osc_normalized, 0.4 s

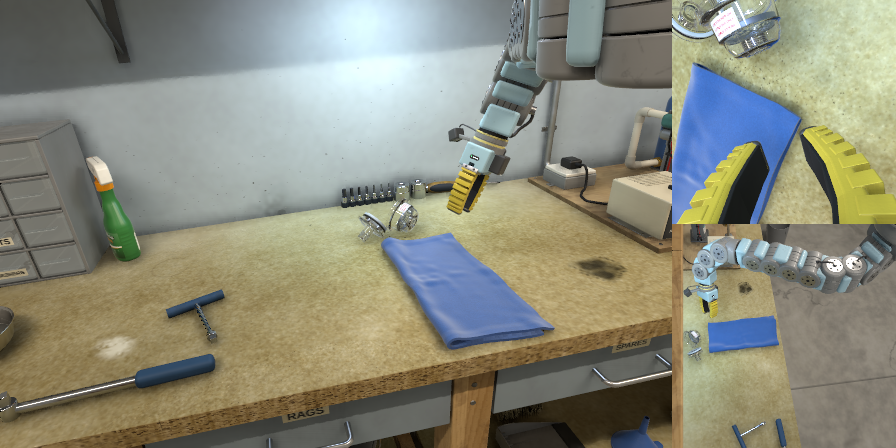R 496 -517 75, 30 23 -93, -17 -94 -29, 31. Base. Camera 300 291 444, 47 -77 -43, -87 -49 -8

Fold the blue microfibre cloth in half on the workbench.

[-0.021, 0.042, 0.010, 0.021, 0.075, -0.029, 0.35, 0.000, 0.000, 0.000]
